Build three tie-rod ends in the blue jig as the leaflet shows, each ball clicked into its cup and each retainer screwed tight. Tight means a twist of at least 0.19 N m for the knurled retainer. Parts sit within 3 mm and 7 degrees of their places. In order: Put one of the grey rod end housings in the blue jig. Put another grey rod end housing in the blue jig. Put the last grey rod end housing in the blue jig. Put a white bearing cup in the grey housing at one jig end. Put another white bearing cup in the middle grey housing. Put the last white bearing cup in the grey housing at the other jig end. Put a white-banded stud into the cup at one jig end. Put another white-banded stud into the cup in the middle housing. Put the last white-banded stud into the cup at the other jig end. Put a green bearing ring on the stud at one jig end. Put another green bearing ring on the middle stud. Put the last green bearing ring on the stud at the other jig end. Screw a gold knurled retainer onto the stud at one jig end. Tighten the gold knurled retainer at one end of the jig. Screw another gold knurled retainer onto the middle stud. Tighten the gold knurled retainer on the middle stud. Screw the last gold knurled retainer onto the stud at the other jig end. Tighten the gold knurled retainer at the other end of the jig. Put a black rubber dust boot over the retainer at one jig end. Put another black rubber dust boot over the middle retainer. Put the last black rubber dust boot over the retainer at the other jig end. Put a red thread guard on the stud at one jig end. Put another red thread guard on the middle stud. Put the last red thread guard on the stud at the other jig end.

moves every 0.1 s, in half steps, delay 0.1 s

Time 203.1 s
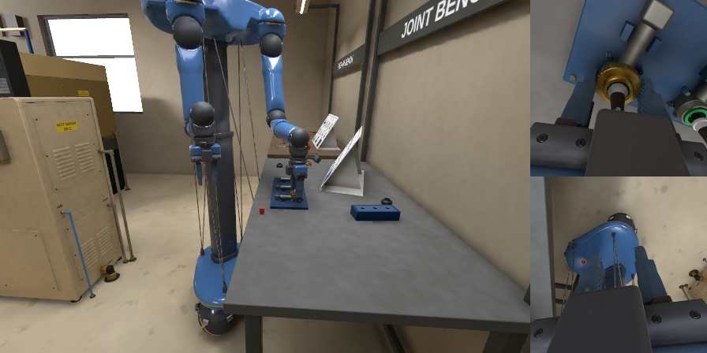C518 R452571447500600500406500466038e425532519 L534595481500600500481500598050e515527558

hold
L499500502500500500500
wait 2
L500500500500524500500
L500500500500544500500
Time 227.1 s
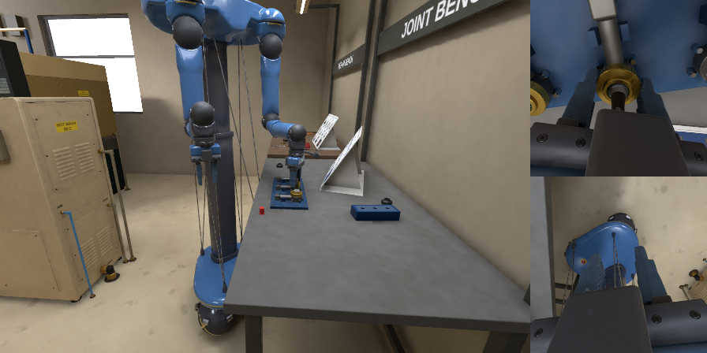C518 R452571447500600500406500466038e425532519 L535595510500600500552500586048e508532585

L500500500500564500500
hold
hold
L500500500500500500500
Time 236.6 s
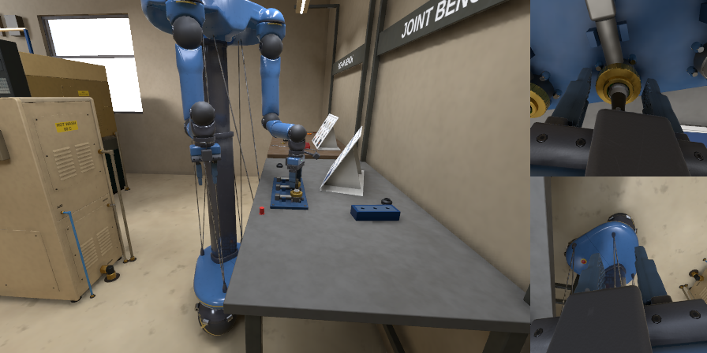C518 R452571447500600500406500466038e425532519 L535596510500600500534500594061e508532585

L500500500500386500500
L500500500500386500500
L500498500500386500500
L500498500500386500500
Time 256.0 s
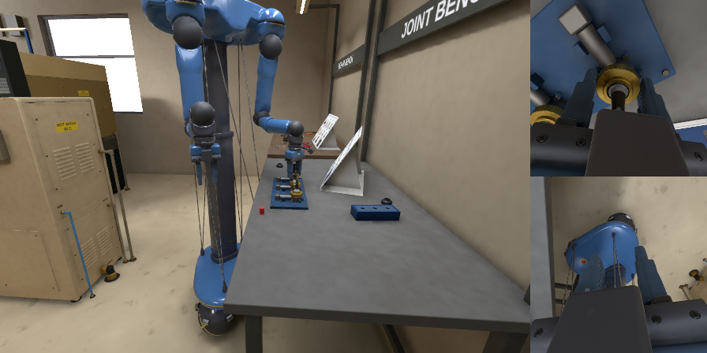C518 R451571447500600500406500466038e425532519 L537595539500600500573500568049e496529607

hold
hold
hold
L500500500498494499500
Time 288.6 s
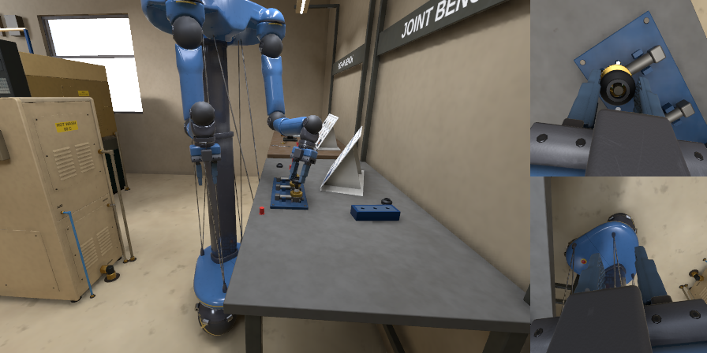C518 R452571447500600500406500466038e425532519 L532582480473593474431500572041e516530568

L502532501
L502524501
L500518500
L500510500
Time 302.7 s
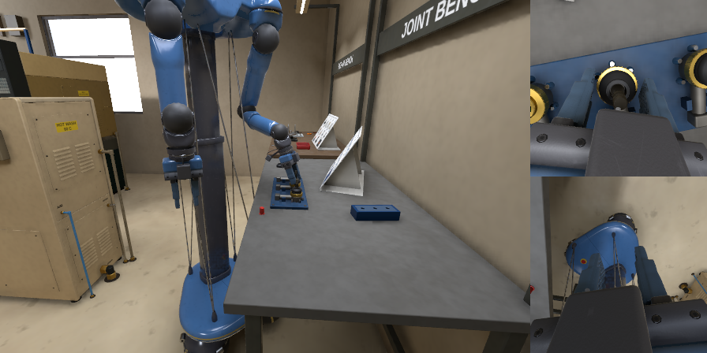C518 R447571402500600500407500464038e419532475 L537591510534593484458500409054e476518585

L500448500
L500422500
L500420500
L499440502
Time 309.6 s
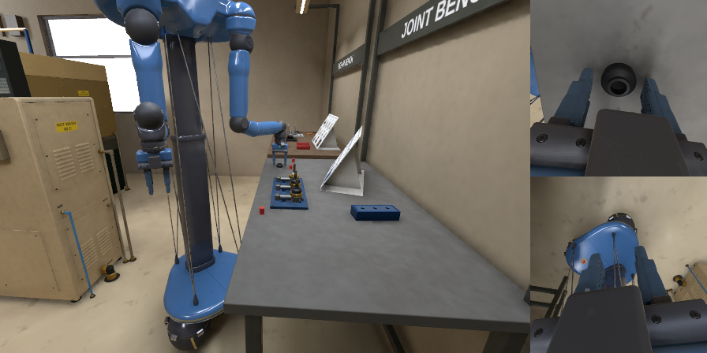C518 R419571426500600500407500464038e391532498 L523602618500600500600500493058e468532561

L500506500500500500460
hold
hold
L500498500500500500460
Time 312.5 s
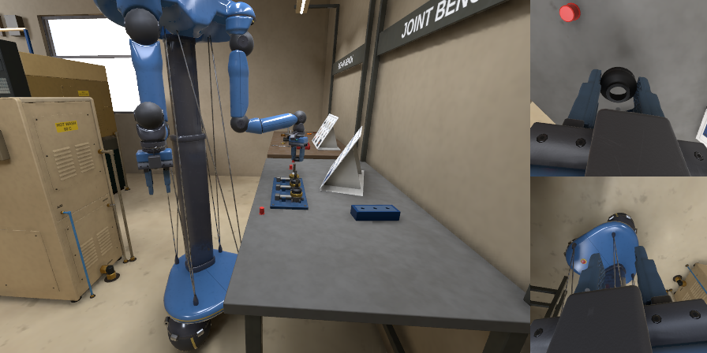C518 R419571426500600500407500464038e391532498 L547584581500600501577501436040e468532566

L485468402498538499500
L474468399500538500500
L471468400499536502500
L470470401497534500500
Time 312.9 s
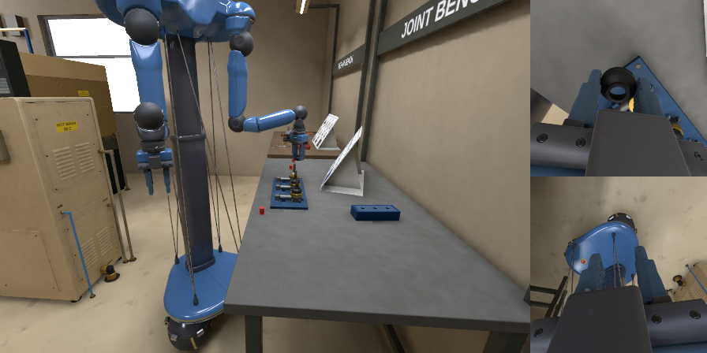C518 R419571426500600500407500464038e391532498 L543577559500600501555501417040e465532567

L474478409497534500500
L477490422499532502500
L485502451499524502500
L495508481499516502500
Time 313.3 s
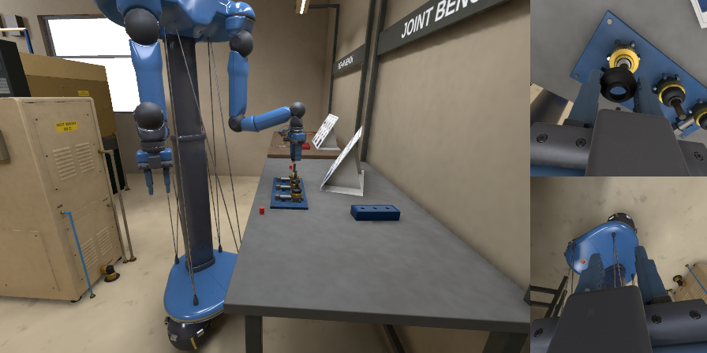C518 R419571426500600500407500464038e391532498 L538574541500600501533501406040e465532570

L499506494
hold
hold
L499514502
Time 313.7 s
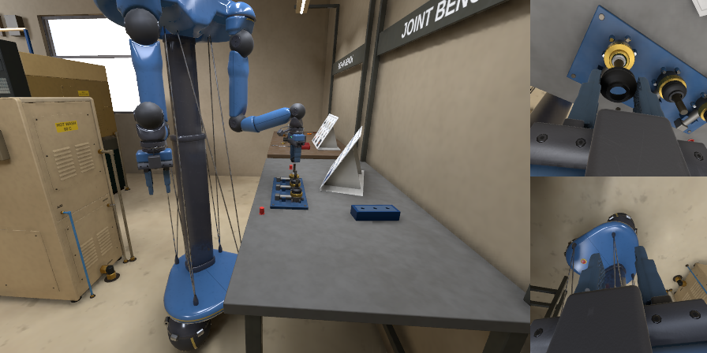C518 R419571426500600500407500464038e391532498 L538575539500600500529501404040e466532570

L499530502500502500500
L500548500
L500558500
L500554500
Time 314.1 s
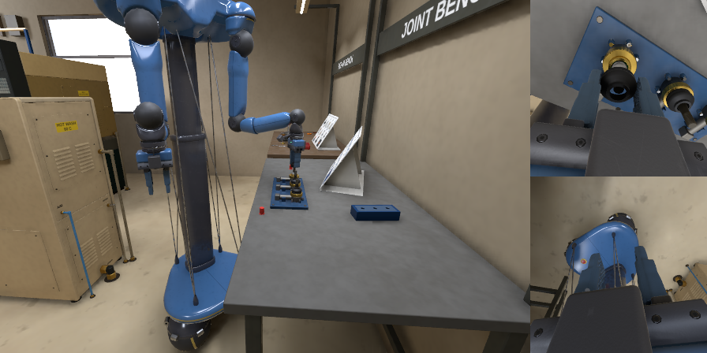C518 R419571426500600500407500464038e391532498 L537583539499600501528501404040e465532570

L498542499
L498530499
L499522502
L499512502
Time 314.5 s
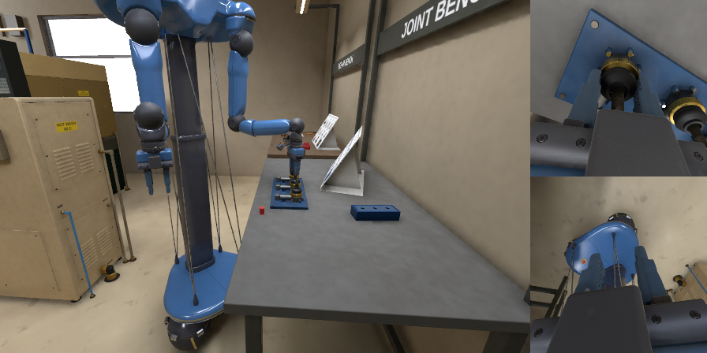C518 R419571426500600500407500464038e391532498 L537592539500600500528501404040e464531571

hold
hold
L500504500500500500515
L500504500500500500513
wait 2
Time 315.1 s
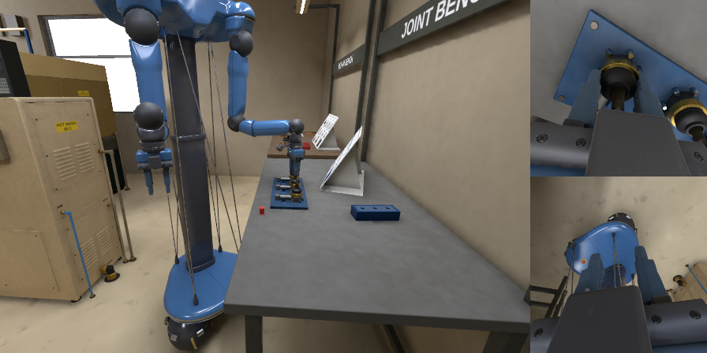C518 R419571426500600500407500464038e391532498 L537592539500600500528500404040e464531571

hold
L500498500
L500494500
L500482500
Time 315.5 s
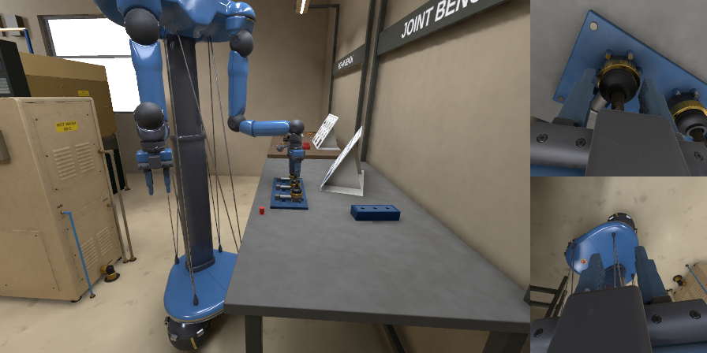C518 R419571426500600500407500464038e391532498 L537593539500600500528500404053e464531571

L500462500
L500434500
L496412495
L488414476500506500500
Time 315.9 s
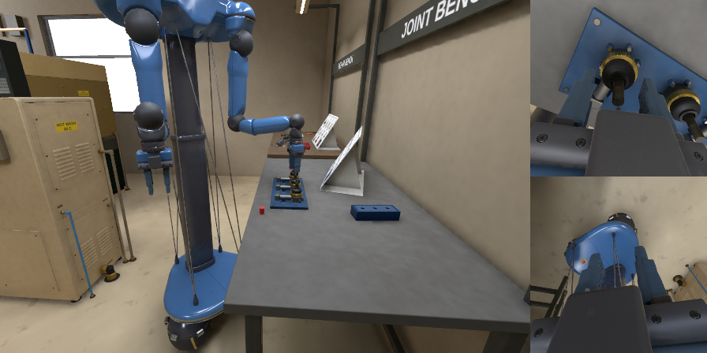C518 R419571426500600500407500464038e391532498 L537584539500600500528500404053e464531571

L478432453500514500482
L467470429502524501500
L459504413500530503500
L454524406499532502500
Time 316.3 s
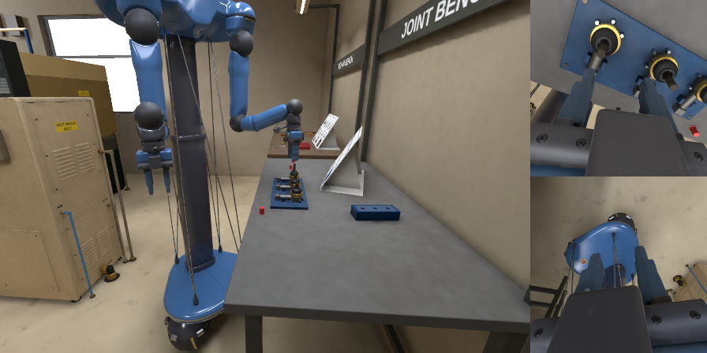C518 R419571426500600500407500464038e391532498 L533570529500600501518501402053e467532570

L455530405497532500500
L455530405499532502500
L455530405499532502500
L453530403497532500500
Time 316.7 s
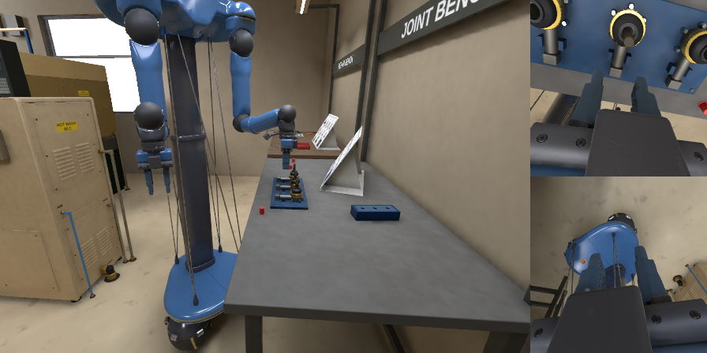C518 R419571426500600500407500464038e391532498 L523576509500600501494501400035e472532568

L453530403497530500500
L454530406499530502500
L455530405499532502500
L453530403497532500500
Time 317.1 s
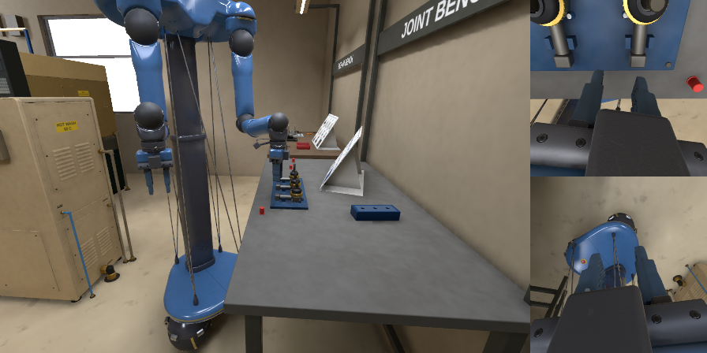C518 R419571426500600500407500464038e391532498 L513583488500600501471501404035e477532559

L453530403497532500500
L455530407499530502500
L459528413499528502500
L469520433497522500500
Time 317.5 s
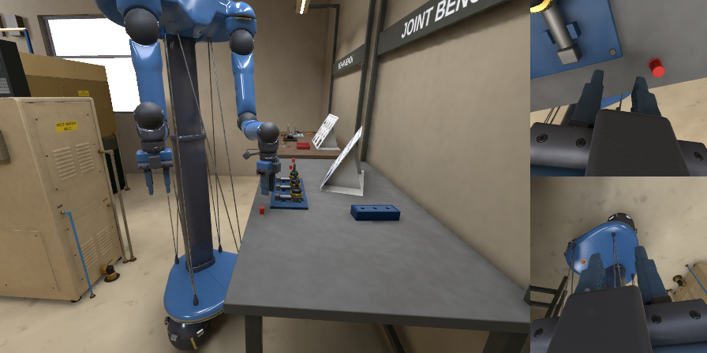C518 R419571426500600500407500464038e391532498 L503590467500600501449501414035e480529543

L479512456498516499500
L490506480
L496502495499502502500
hold
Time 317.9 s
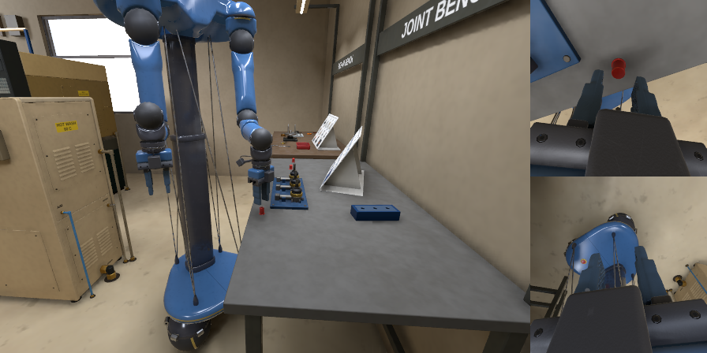C518 R419571425500600500407500464038e391532498 L498593457501600501439501421035e480526534

hold
L500508500
L500520500
L502532501
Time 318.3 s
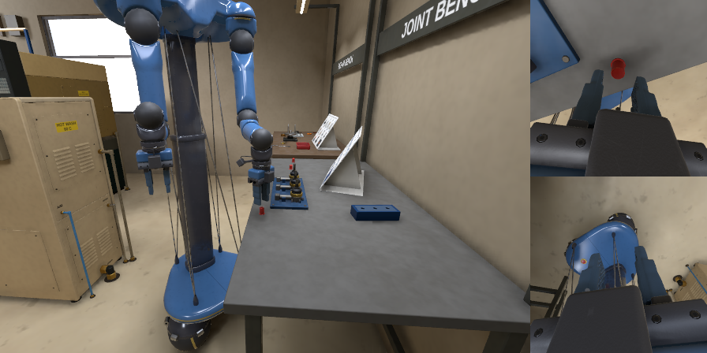C518 R419571426500600500407500464038e391532498 L498594457500600500439500421035e481526534

L502538501
L502532501
L502522501500500500464
L500512500
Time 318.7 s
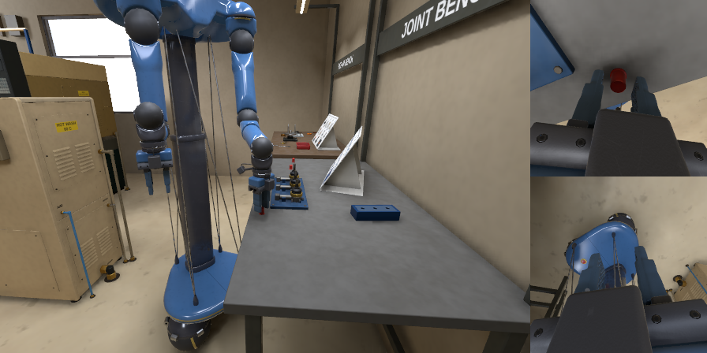C518 R419571426500600500407500464038e391532498 L498601457500600500439500421035e481525533

L500504500
hold
L500500500
hold
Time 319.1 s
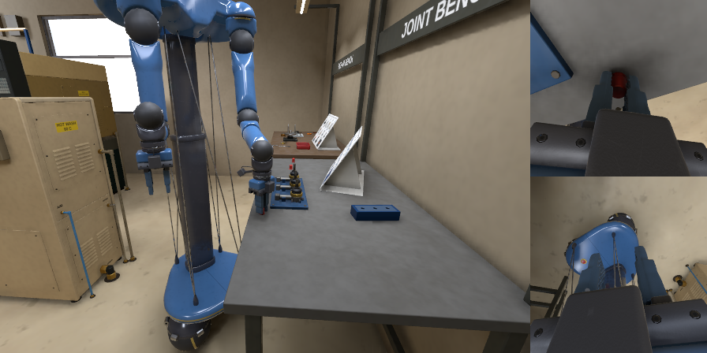C518 R419571426500600500407500464038e391532498 L498603457500600500439500421018e481525532

hold
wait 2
L500486500
L503470502
L521456516500494500500
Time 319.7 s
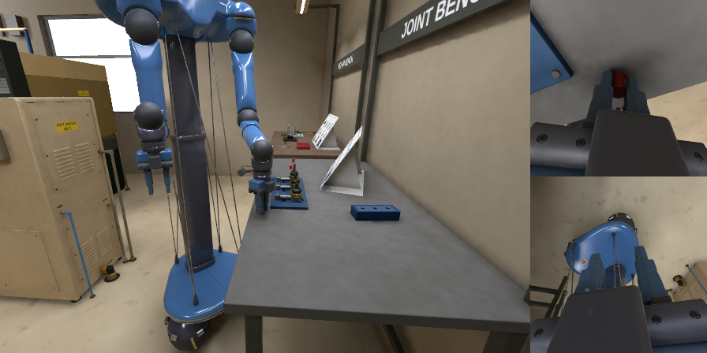C518 R419571426500600500407500464038e391532498 L498602457500600500439500421017e481525533

L540446531500488500500
L555444540500484500500
L563444546501480498500
L566444548503480500500
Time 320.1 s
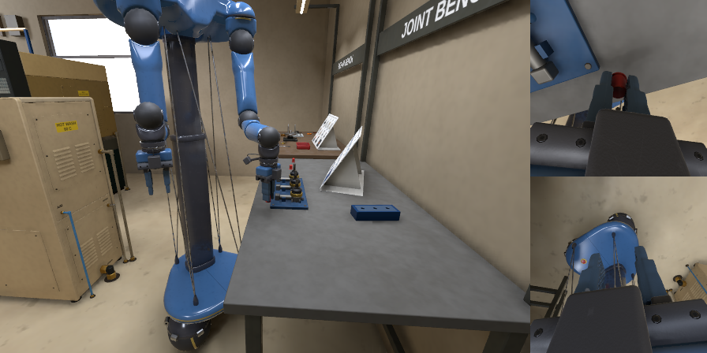C518 R419571426500600500407500464038e391532498 L506590462500600499445499417017e482527539

L566446546502480501500
L566446546500480500500
L565446547501482498500
L565452547501482498500
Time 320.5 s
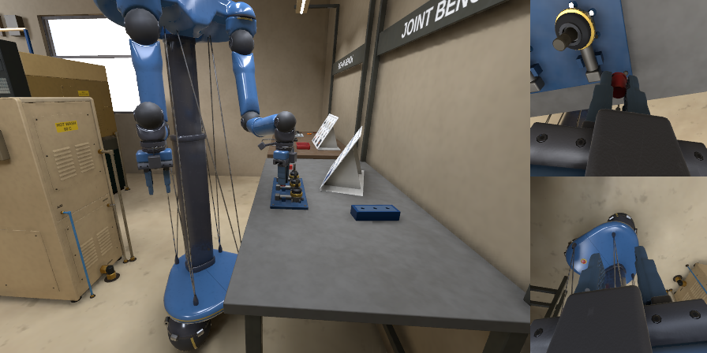C518 R419571426500600500407500464038e391532498 L520578472499600499458499409017e485528544

L561462542503482500500
L541484529502484501500
L519502512500488500500
L505506504
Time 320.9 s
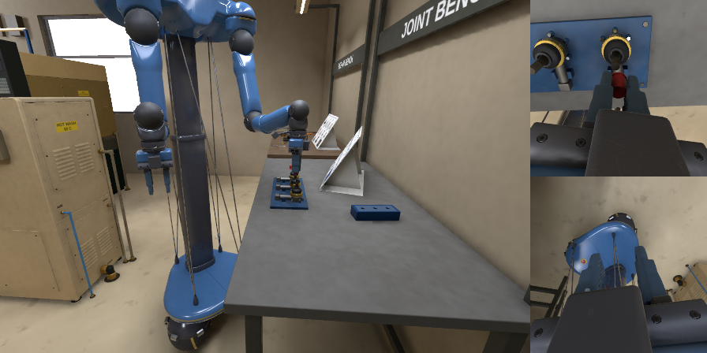C518 R419571426500600500407500464038e391532498 L533570481499600500471500404017e488528545

hold
hold
hold
L502512501
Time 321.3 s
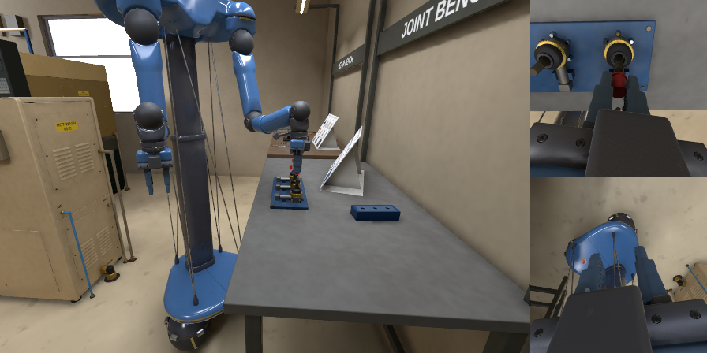C518 R419571426500600500407500464038e391532498 L533571482500600500473500404017e488528546

L504524501
L503530500
L500528500
L497526500
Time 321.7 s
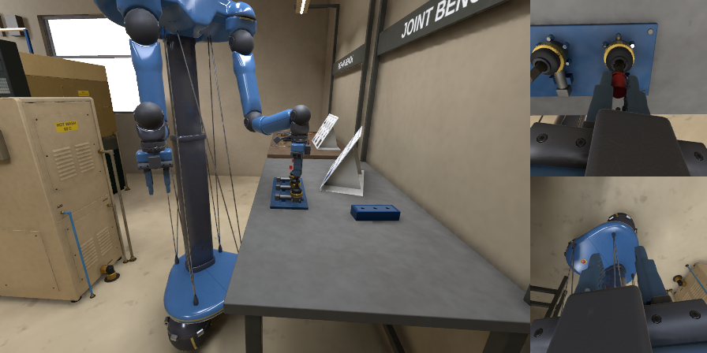C518 R419571426500600500407500464038e391532498 L534576482500600500473500404017e488528546

L500524500
L500522500
L500518500
hold
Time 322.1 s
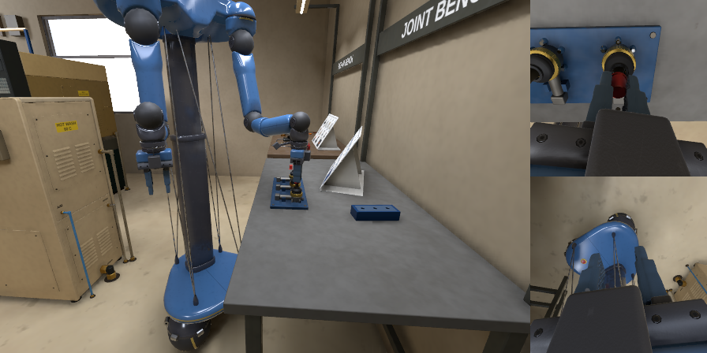C518 R419571426500600500407500464038e391532498 L534581482500600500473500404017e488529546

L500502500
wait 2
L500502500500500500515
L500502500500500500513
hold
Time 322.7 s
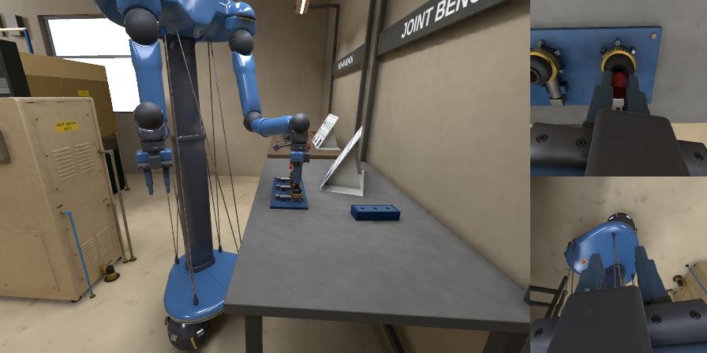C518 R419571426500600500407500464038e391532498 L534582481500600500473500404017e487529547

hold
hold
hold
L499490502
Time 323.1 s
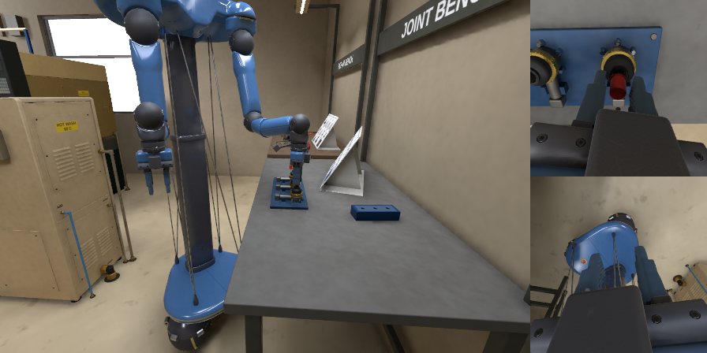C518 R419571426500600500407500464038e391532498 L534583481500600500473500404030e487529547

L500474500
L502450504
L503422510
L506420528500492500506
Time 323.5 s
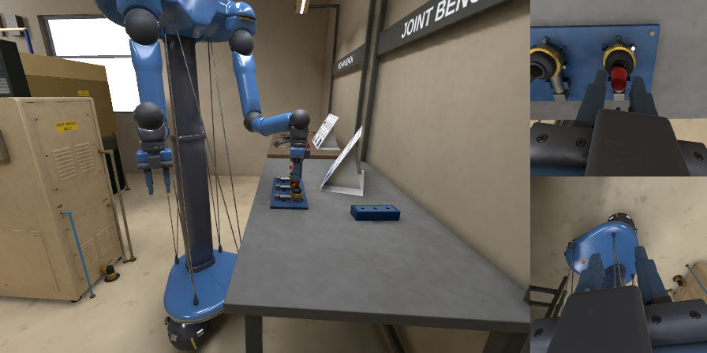C518 R419571426500600500407500464038e391532498 L534577482500600500473500404030e488529547

L512444553497480498500
L517476576497472498500
L518504595500468500500
L521518604503464502500
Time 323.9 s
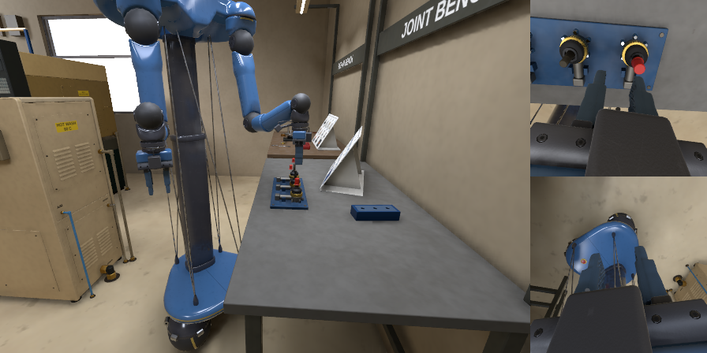C518 R419571426500600500407500464038e391532498 L536564492501600498486498401030e486530552

L522522606505464504500
L522524603503464502500
L522524603503464500500
L522524603503464500500
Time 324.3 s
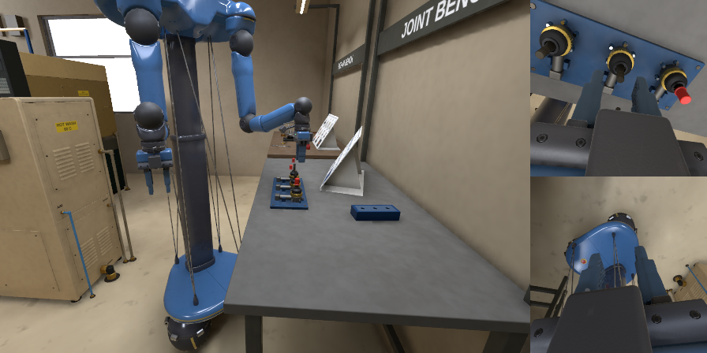C518 R419571426500600500407500464038e391532498 L541569515500600499513499401036e480532562

L522524603501466498500
L515524605501466498500
L509524606501464498500
L504524606503464500500
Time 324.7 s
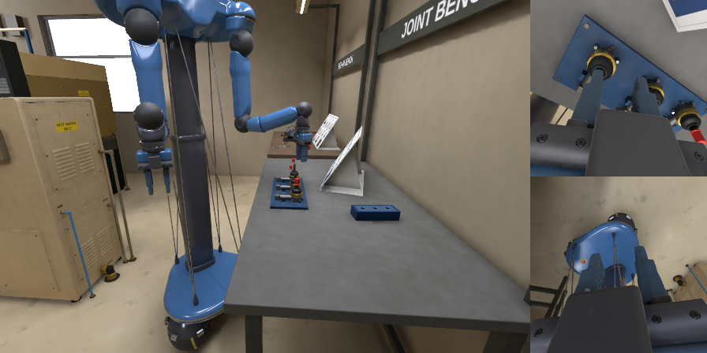C518 R419571426500600500407500464038e391532498 L545574538500600499539499408036e472532567

L499524606503464500500
L493524604500464500500
L489524605500464500500
L488524607503466500500
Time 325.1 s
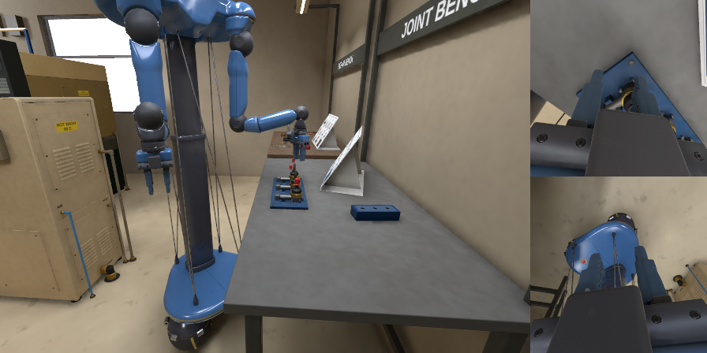C518 R419571426500600500407500464038e391532498 L545579561500600499563499422036e466532567

L489524605503466500500
L489524605503466500500
L491524607503466500500
L490526601503468500500
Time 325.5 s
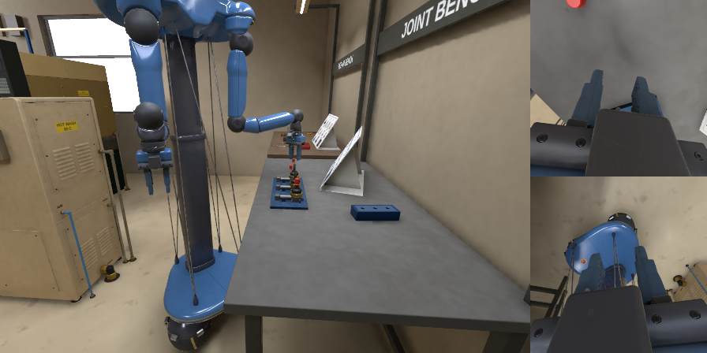C518 R419571426500600500407500464038e391532498 L542584584500600499581499441036e465532565

L491532594503468500500
L495532569502472501500
L498524536502480501500
L500514513503488500500
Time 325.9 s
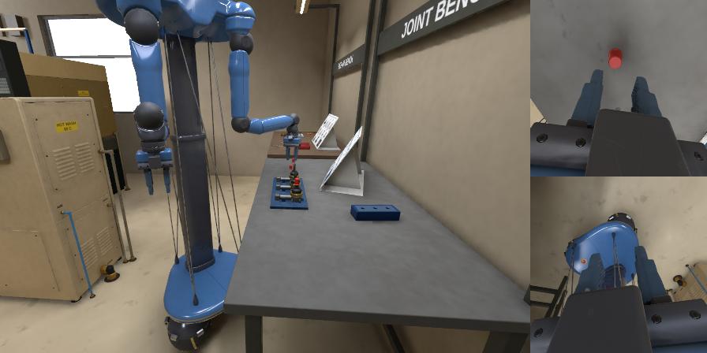C518 R419571426500600500407500464038e391532498 L540591604500600499592500462036e470532565

hold
hold
hold
hold
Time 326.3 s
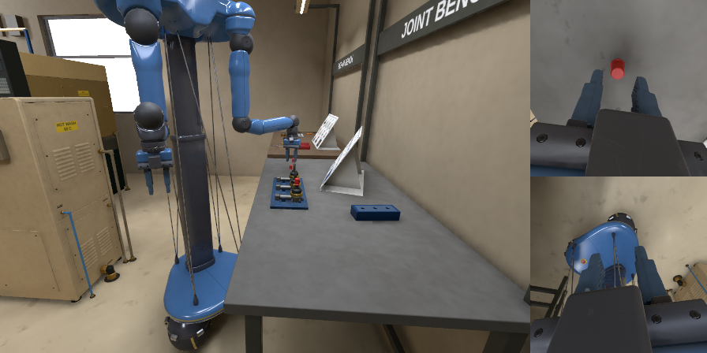C518 R419571426500600500407500464038e391532498 L540593605500600500594500467036e471532565

L500510503
L499522502
L497532500
L498538499
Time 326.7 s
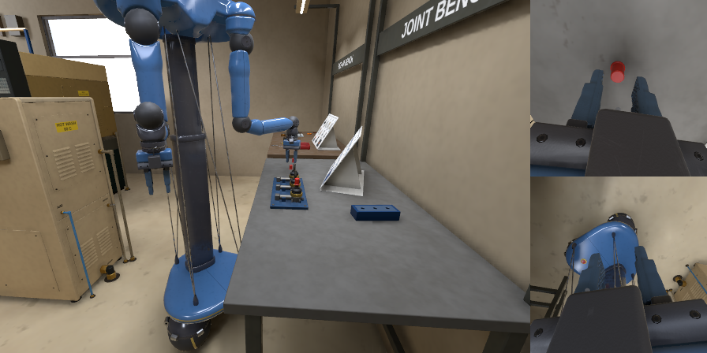C518 R419571426500600500407500464038e391532498 L540595605500600500594500467036e471532565

L500532500
L500522500500500500464
L499512502
L499506502
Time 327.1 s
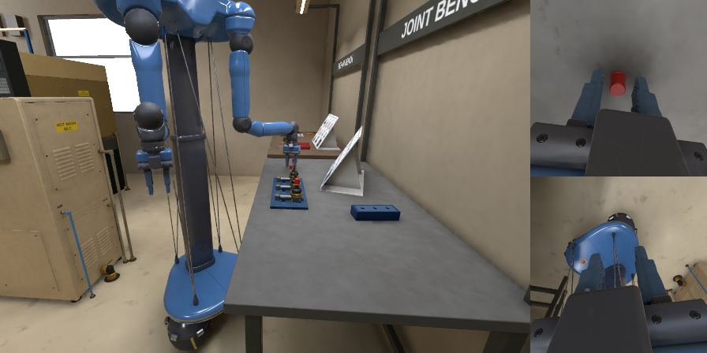C518 R419571426500600500407500464038e391532498 L540602605500600500594500467036e471532566

hold
hold
hold
hold
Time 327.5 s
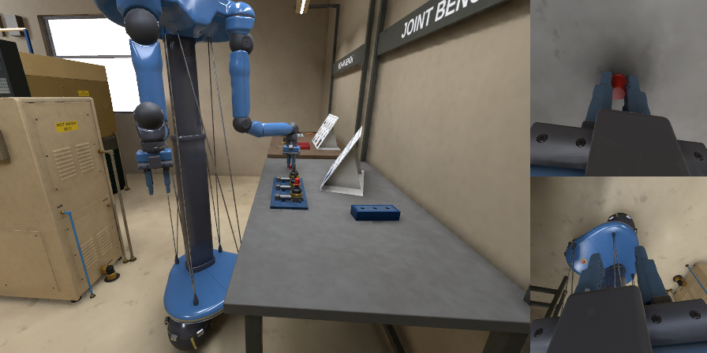C518 R419571426500600500407500464038e391532498 L540603606500600500594500467018e471532566

hold
L500484497500506500500
L502468494500512500500
L513464467500520500500
L524466436500528500500
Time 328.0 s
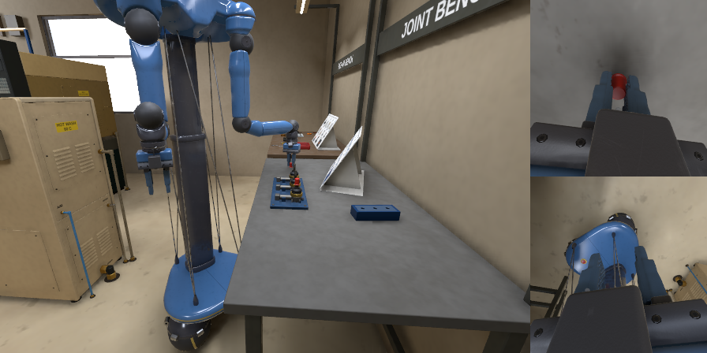C518 R419571426500600500407500464038e391532498 L540598604500600500592500461018e471532565

L530470415500534500500
L534472407497534500500
L535474406497534500500
L536474404498534499500
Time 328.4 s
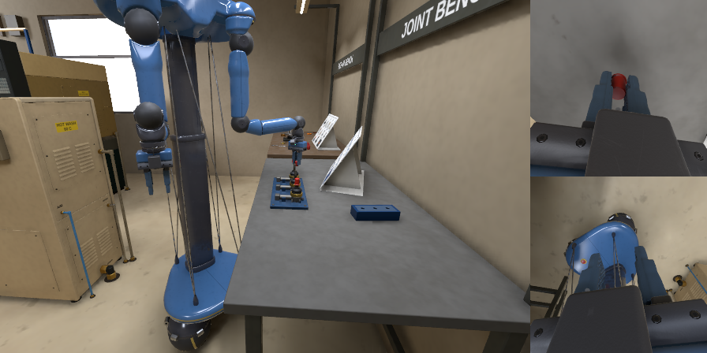C518 R419571426500600500407500464038e391532498 L547592585500600501579500439018e469532566

L533474404498534499500
L532474403497536500500
L520474402499536502500
L507474402500536500500
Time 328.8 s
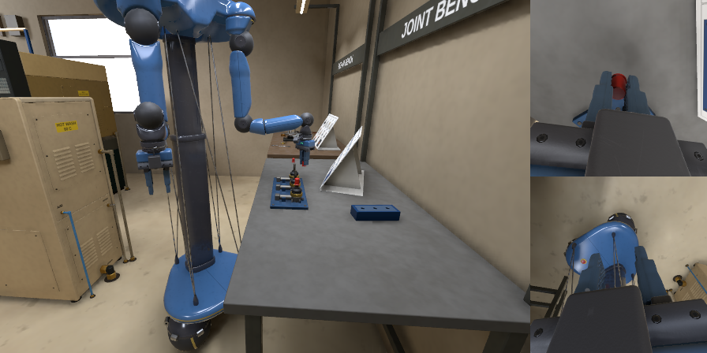C518 R419571426500600500407500464038e391532498 L554586564500600500560500420018e473532567

L489474403498536499500
L475472405497536500500
L464472406499534502500
L458474407499534502500
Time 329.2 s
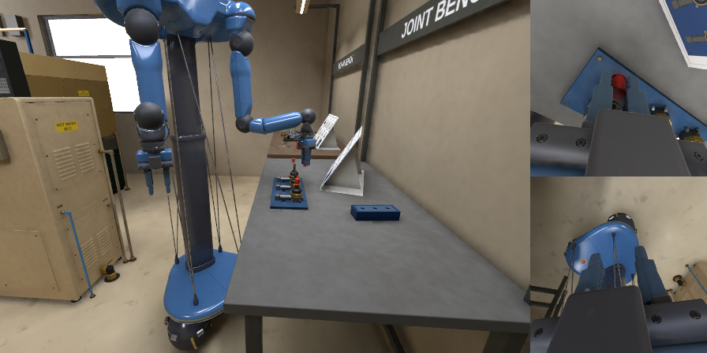C518 R419571426500600500407500464038e391532498 L551580543500600501536500407018e475532566

L457476409499534502500
L457476409499534502500
L458476410497534500500
L462476415497532500500
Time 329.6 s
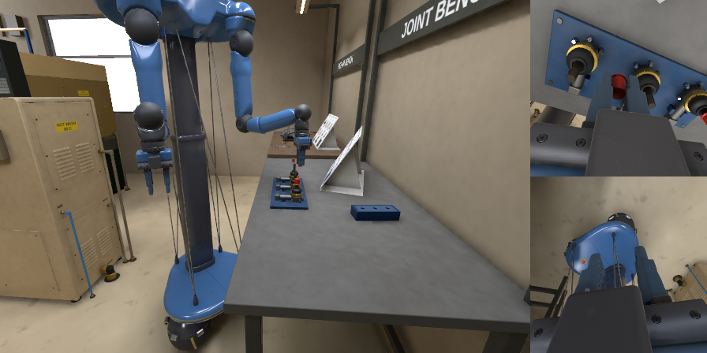C518 R419571426500600500407500464038e391532498 L541575523500600501511501401018e475532565

L470480437499524502500
L481488460499514502500
L490494480499506502500
L496498495500502500500
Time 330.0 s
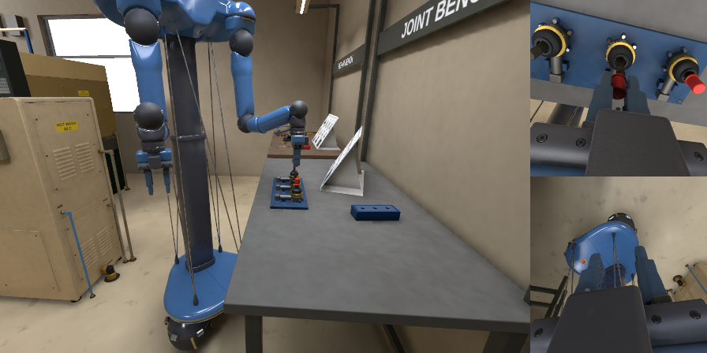C518 R419571426500600500407500464038e391532498 L536571510500600500495500400018e478532563

hold
hold
L502514501
L502526501
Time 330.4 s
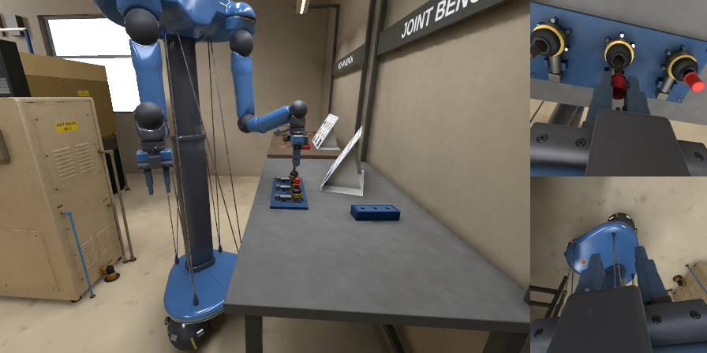C518 R419571426500600500407500464038e391532498 L536571510500600500495500400018e478532562

L502530501
L502528501
L500526500
L500524500
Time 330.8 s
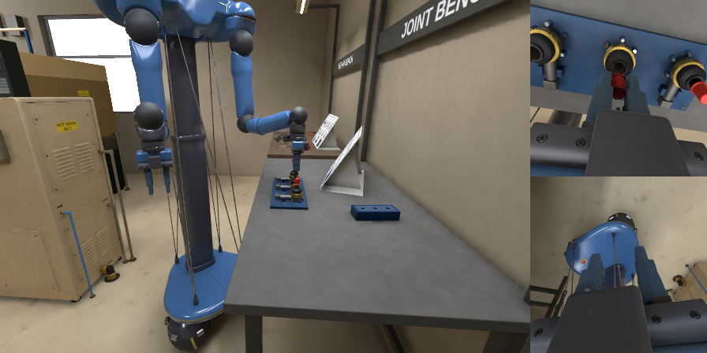C518 R419571426500600500407500464038e391532498 L536578511500600500495500400018e477532563

L500520500
L500518500
L500510500
hold
